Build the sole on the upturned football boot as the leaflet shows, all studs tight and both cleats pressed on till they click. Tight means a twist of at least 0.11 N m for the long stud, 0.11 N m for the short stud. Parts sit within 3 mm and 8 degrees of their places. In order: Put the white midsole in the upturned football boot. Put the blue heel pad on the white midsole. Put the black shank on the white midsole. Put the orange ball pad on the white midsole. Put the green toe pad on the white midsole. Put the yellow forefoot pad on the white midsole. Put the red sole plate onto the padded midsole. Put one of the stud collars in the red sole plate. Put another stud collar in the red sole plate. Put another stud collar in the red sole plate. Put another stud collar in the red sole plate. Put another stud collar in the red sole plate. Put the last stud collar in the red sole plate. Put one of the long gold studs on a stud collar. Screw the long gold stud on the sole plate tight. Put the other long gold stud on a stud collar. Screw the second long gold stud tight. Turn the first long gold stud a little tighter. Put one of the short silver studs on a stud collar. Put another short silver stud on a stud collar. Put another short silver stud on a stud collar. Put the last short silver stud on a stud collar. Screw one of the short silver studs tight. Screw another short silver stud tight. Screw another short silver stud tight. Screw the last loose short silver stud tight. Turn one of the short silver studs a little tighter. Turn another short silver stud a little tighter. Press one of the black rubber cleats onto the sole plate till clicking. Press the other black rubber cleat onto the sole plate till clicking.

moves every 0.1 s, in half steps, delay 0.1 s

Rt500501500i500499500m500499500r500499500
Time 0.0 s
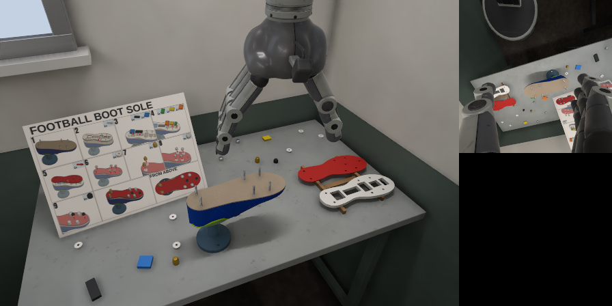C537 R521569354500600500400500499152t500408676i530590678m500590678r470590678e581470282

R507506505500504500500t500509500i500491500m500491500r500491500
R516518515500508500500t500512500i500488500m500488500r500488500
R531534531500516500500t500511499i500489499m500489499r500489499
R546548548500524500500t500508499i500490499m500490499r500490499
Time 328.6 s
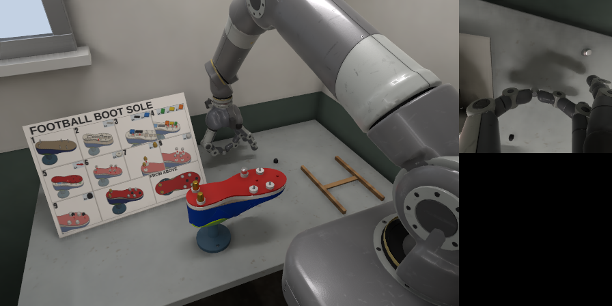C537 R495653458500600500586500551009t500482658i530603671m500514660r470602673e523523386

R540424443i500494503r500497501e532410455
R544424444499496499500t500506497r500497501e532416452
R543426443499482499500
R540428440499464499500
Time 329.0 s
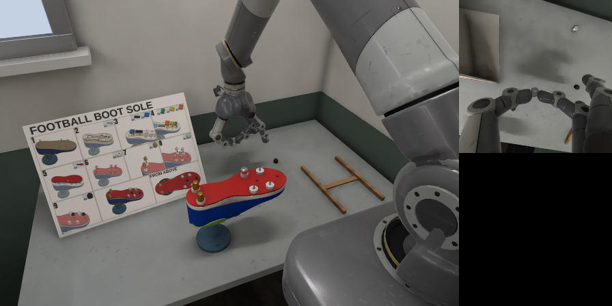C537 R505635445499600501585500553009t500482658i530596675m500514660r470596676e530503376

R535434434499450499500
R531438429497442497500i500499501
R527448425496438498500
R525456421496436498500
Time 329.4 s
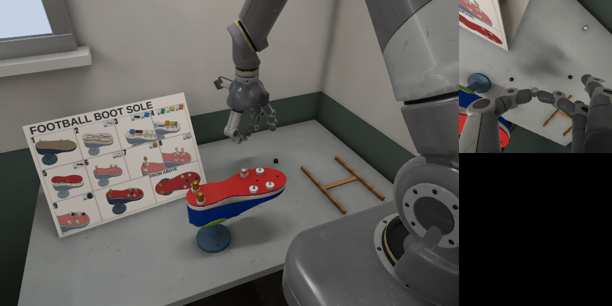C537 R512621430500600501558499581009t500482658i530596676m500514660r470595676e540487363

R523464415499438499500
R519472408499444499500
R512484400497466500500
R510496397
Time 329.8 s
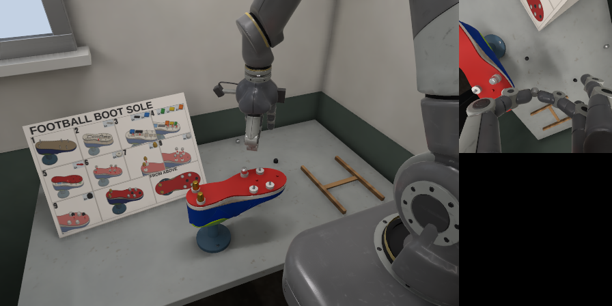C537 R517614410500600501519499598009t500482658i530595676m500514660r470595676e549476349

R504504397
R501508400
R497510413
R495510432
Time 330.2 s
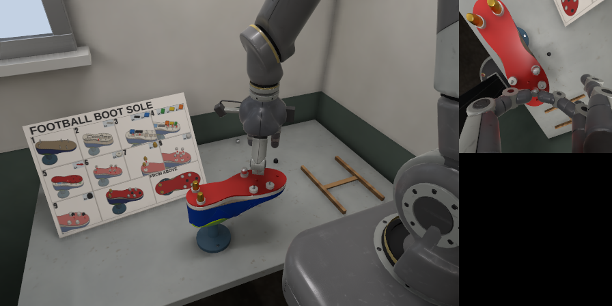C537 R518615388499600501517499598009t500482658i530595676m500514660r470595676e553470336

R494508454
R496504471
R498502486
hold
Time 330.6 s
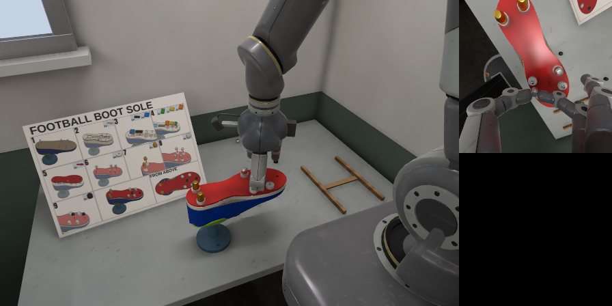C537 R517616379500600500517500598009t500482658i530595676m500514660r470595676e553469330

hold
hold
hold
R499502499
R494504500
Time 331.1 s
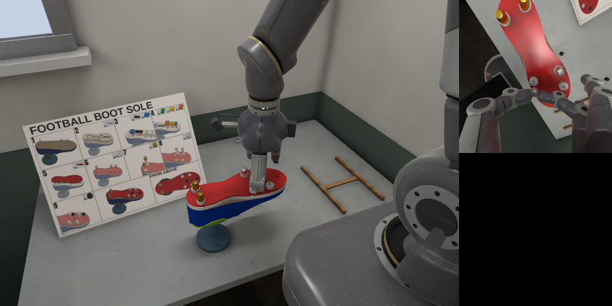C537 R517616379500600500517500598009t500482658i530595676m500514660r470595676e553469330

R490504498
R490504498
R490506498
R492508500
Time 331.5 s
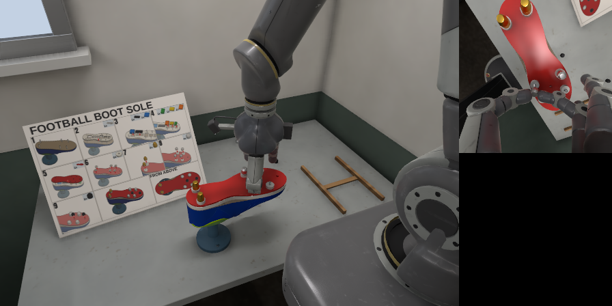C537 R515617378500600500517500598009t500482658i530595676m500514660r470595676e552469331

R494508500
R497510500
R499510499
R500498500m500493497
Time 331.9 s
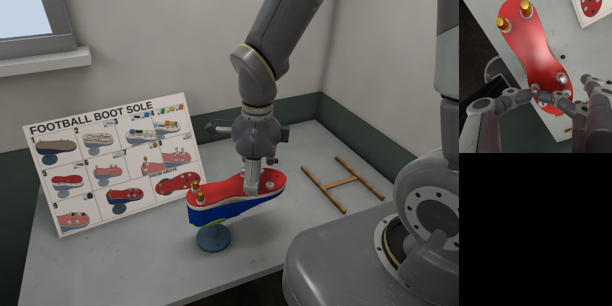C537 R514619378500600500517500598009t500482658i530595676m500514659r470595676e551470333

hold
hold
hold
hold
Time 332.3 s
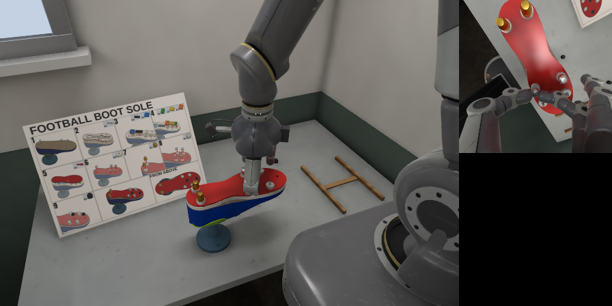C537 R514618378500600500517500598009t500482658i530595676m500514660r470595676e551470333

hold
R501500499
hold
R500502500
R501502501
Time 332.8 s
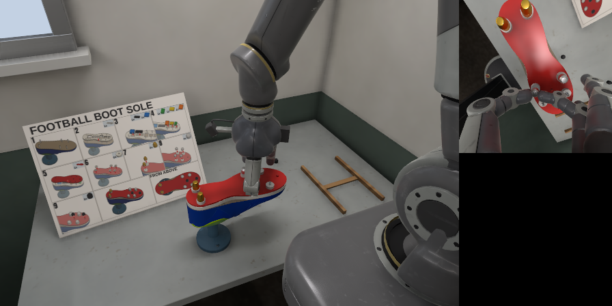C537 R514619378500600500517500598009t500482658i530595676m500514660r470595676e551470333

R500502503
hold
R499502499
hold
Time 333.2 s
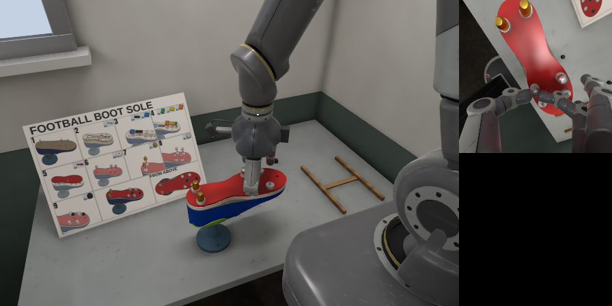C537 R514619379500600500517500598009t500482658i530595676m500514660r470595676e551470333

R500502497
hold
R500502497
R501502499t500504498m500491496
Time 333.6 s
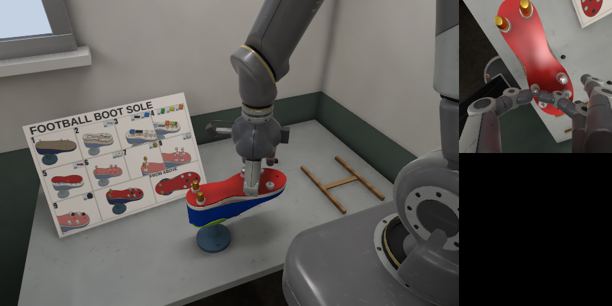C537 R514619378500600500517500598008t500483658i530595676m500514660r470595676e551470333

hold
R503502500
hold
hold
R501502499
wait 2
Rt500502499m500495498
Rt500500499m500499500
Rt500498500m500502500
Rt500497500m500503500
R500500500t500495500m500505500
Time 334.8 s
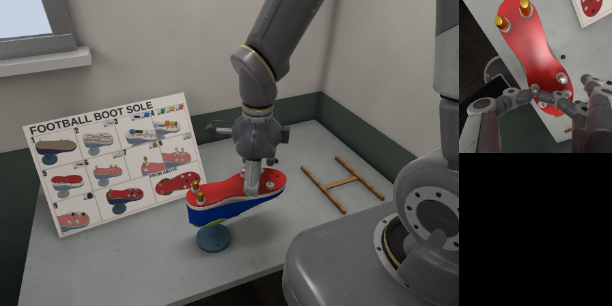C537 R514619378500600500517500598008t500483657i530595676m500514660r470595676e551470334

Rt500494500i500508496m500507500r500508496
Ri500517491m500505500r500519490
Ri500520488r500520488
Ri500516489r500516489
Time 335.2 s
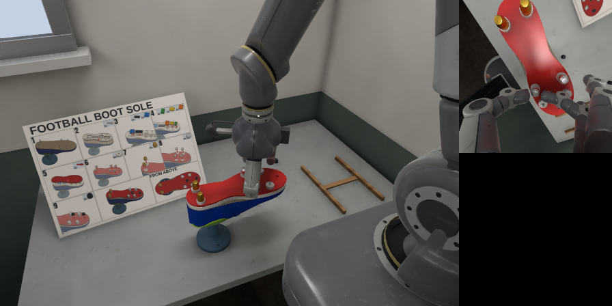C537 R514619378500600500517500598019t500478658i530599674m500520660r470599674e551470334

Ri500514490
Ri500510492r500507495
hold
Rr500506495
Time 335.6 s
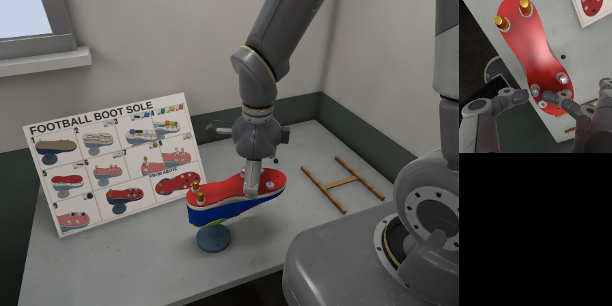C537 R514619378500600500517500598022t500476657i530622660m500522660r470615665e551470334

Rr500507494
Ri500501499
R498492504
R499480511
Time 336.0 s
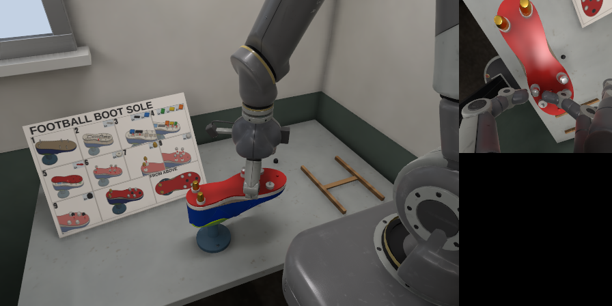C537 R514619378500600500517500598023t500476658i530624657m500522660r470622659e551470334

R498474534500488497500
R498476564499470496500
R495484588499456496500
R493490597500446494500
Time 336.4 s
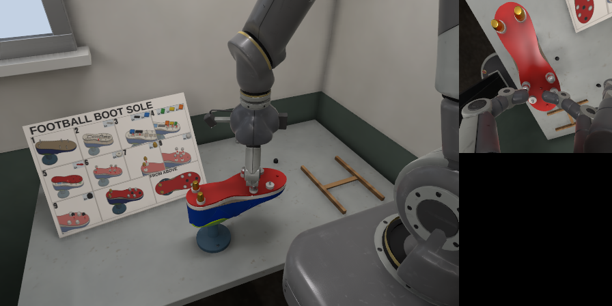C537 R514614386501600500507500600023t500476658i530625657m500522660r470624657e551470335

R493494600502444493500
R495500602502444493500
R495508602503444494500
R492512602504444496500
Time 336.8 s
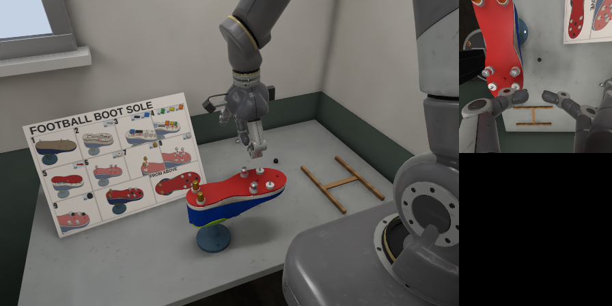C537 R512613405505600501470501596023t500476658i530625657m500522660r470624657e548476348

R491518597504446496500
R494524595504446496500
R495532590507444496500
R495538588509444498500
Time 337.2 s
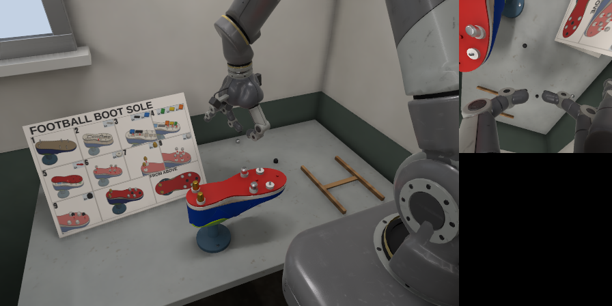C537 R511617430507600505430501571023t500476658i530625657m500522660r470624657e546484363

R494546586507444499500
R494552589507444499500
R494556586507444499500
R496556579508444500500
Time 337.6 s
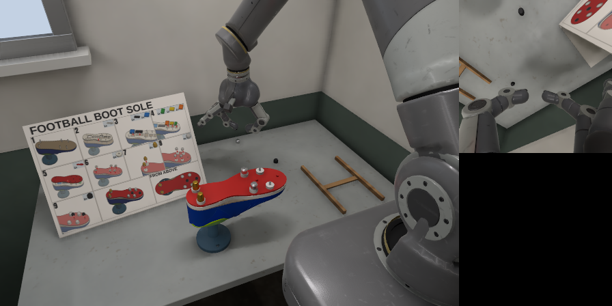C537 R510627450505599512406501535023t500476658i530625657m500522660r470624657e546496376

R496560576508444500500
R496562576508444500500
R496564579508444503500
R494564580508444503500
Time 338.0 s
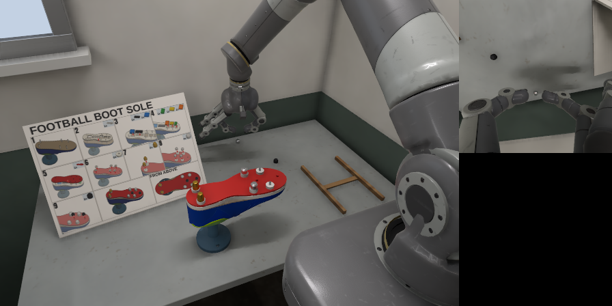C537 R509640467500599517400501493023t500476658i530625657m500522660r470624657e550511389

R496556573508450503500
R497546562507458505500
R498532545506470503500
R499520528504484502500
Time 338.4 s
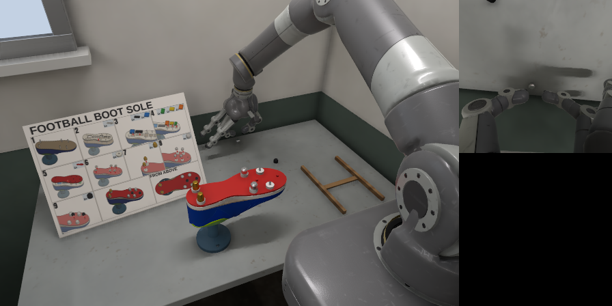C537 R508652483491598519410500456023t500476658i530625657m500522660r470624657e556530399

R496510514503492503500
hold
hold
hold
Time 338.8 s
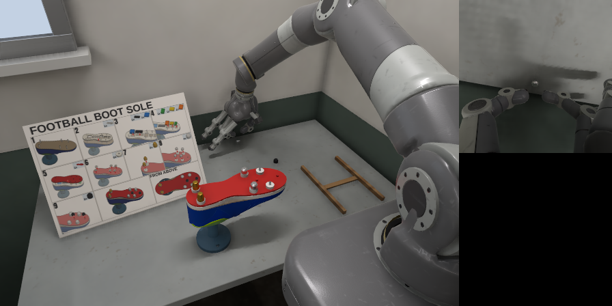C537 R507656487488597519414500449023t500476658i530625657m500522660r470624657e557536401

hold
hold
R499512499
R497524497
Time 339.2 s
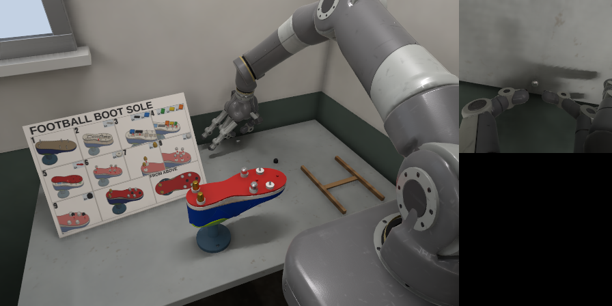C537 R507655487488597520414500449023t500476658i530625657m500522660r470624657e557535401

R499532499
R499530501
R499524501
R497516500
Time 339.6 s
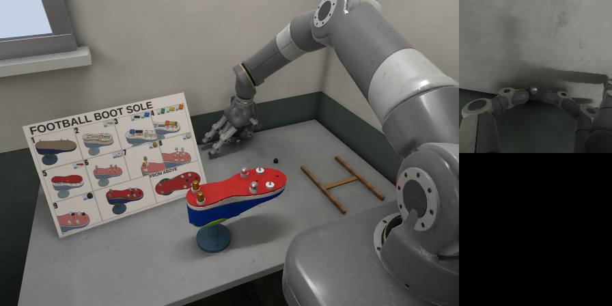C537 R507661487488597520414500449023t500476658i530625657m500522660r470624657e556539402

hold
R499500501
hold
hold
Rt500504500m500495500
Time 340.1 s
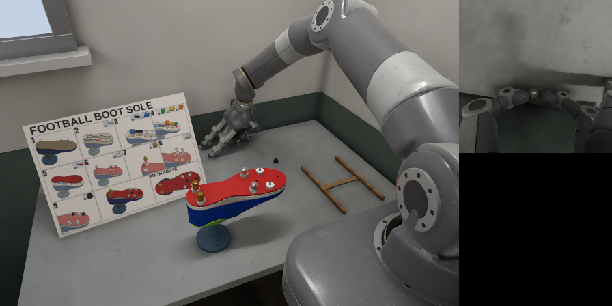C537 R507664487488597520414500449023t500476658i530625657m500522660r470624657e556541403

R500498503t500505500
Rm500495500
Rt500504500m500495499
Rt500503500m500495500
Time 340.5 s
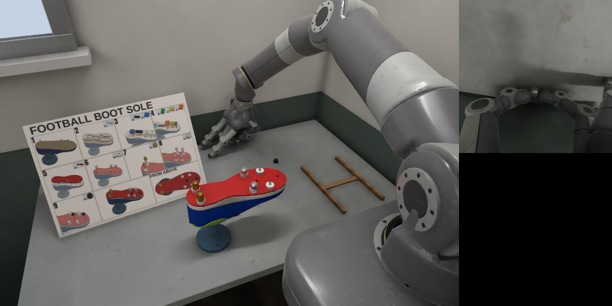C537 R507663488488597520414500449014t500480658i530625657m500517660r470624657e556541403

Rt500503500m500495500
Rt500499499m500499499
Rt500501498i500496503m500496497r500498502
Ri500493506r500495504
Rt500503499i500493506m500495498r500494505
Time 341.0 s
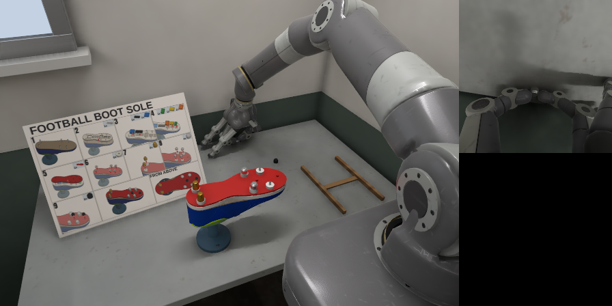C537 R507663488488597520414500449010t500481658i530624657m500514660r470624657e556541403

Ri500493505m500496499r500494505
Ri500492506r500493505
Rt500504499i500492506m500495498r500493505
Rt500505498i500492506m500494497r500493505
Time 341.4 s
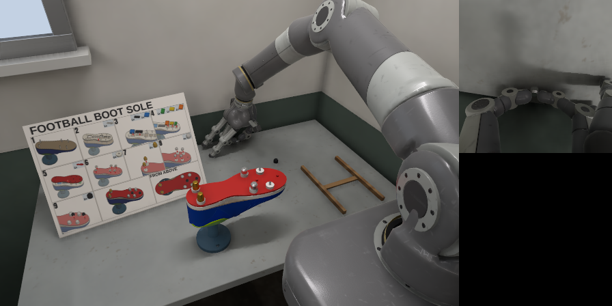C537 R506663487488597520414499449009t500481658i530619661m500513660r470617664e556541403

Rm500493497r500492505
Rt500505497i500492506r500492505
Rm500492496r500492505
Rr500492504
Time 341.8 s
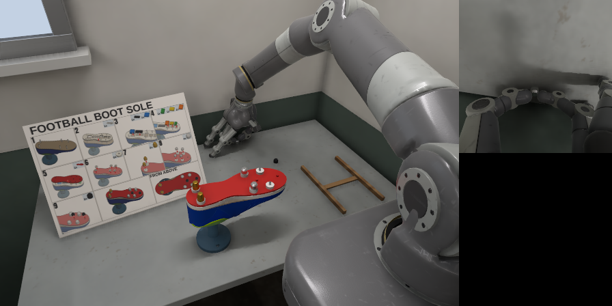C537 R506663487487597519414499449009t500481658i530618662m500513660r470608669e556541403

hold
R503500500i500492506r500495502
R503488500r500495502
R504474496502502496500
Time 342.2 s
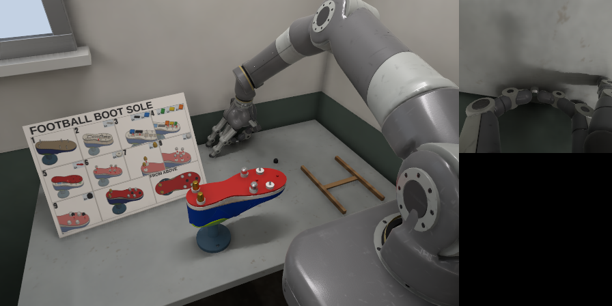C537 R506663487487597519414499449009t500481658i530617663m500513660r470599674e556541403

R511456477502510496500i500492505
R517444453501522499500i500492505
R521442427500530500500i500492505
R518450409500534500500i500492505
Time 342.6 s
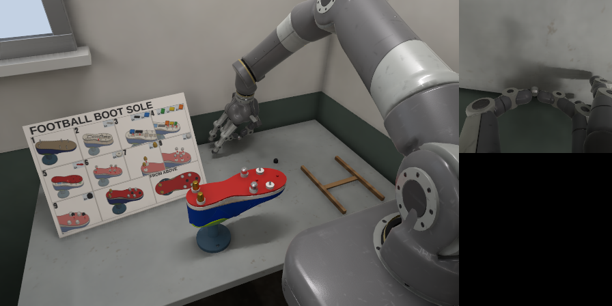C537 R509654482490597521410501456009t500481658i530607670m500513660r470595676e557529399

R512454403499538499500
R509454403497538500500
R509456403497538500500
R509458403499538499500
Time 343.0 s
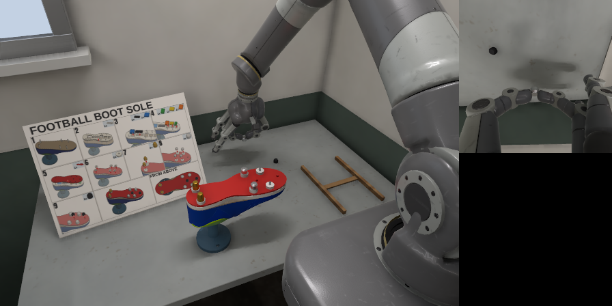C537 R512645464495597523402500479009t500481658i530600675m500513660r470595676e552506386

R508460401497538497500
R508460401496536498500e478440431
R511460401497538500500e484444428
R511460401499538499500e484448426
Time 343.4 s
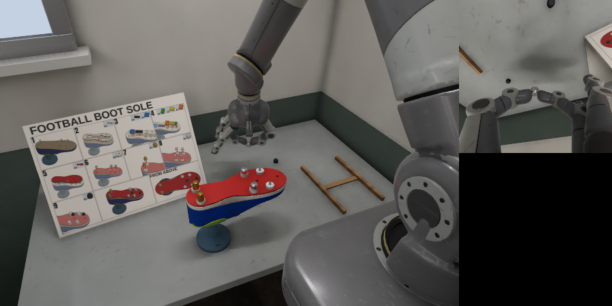C537 R514635443502597524400500508009t500481658i530599675m500513660r470595676e546491371

R508460401499538499500e486452424
R509460403497538497500
R512460403497538497500
R511460404497536500500
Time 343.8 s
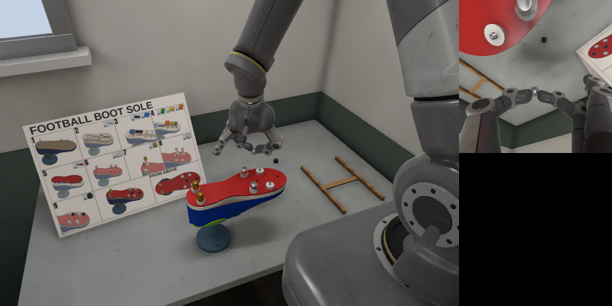C537 R517626421508597522407499536009t500481658i530599675m500513660r470595676e543479353

R507464415497532500500
R504470432497526497500
R502480455497518497500
R500490473
